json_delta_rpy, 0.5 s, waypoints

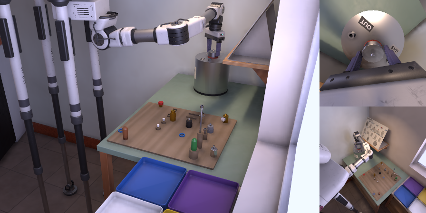R 751 252 219, 0 0 -100, -62 78 0, 64. Base. Camera 736 -1438 741, -14 88 -46, 99 16 0

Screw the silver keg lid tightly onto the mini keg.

{"arm": {"grip": 0.51}, "base": {"forward": -0.1, "left": 0.1, "turn_left": 0.0}}
